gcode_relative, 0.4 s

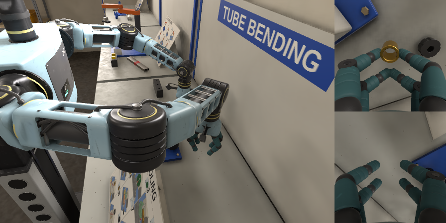R 540 -160 162, 0 0 -100, -86 52 0, 32, tips 18 -24 131, 19 24 131, -19 24 131, -19 -24 131. L 566 196 55, 1 0 -100, 50 87 0, 23, tips 19 19 130, 19 -20 131, -19 -5 126, -19 5 126. Base. Camera 315 -601 685, 16 77 -62, 98 -20 2

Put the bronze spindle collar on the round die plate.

T1 G91 G1 X0.0 Y0.0 Z0.0 A0.0 B0.0 C0.0 S32.1
T2 G91 G1 X-38.4 Y-24.4 Z67.1 A-0.1 B0.1 C-10.2 S7.7
